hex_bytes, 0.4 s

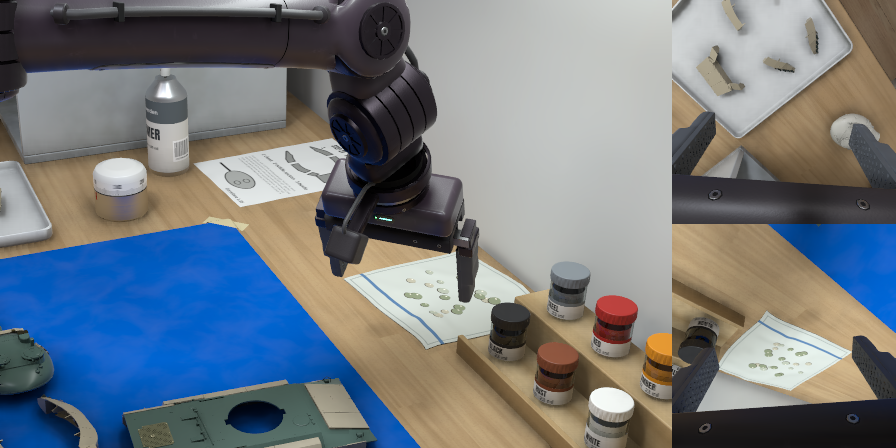R 75 485 875, 15 90 40, -94 0 34, 110. L -499 390 1207, 0 100 0, -94 0 34, 110. Camera 581, 1 45 89, 100 -3 0

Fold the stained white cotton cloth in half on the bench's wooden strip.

7D483E8017E68187D1007800800800800800800000
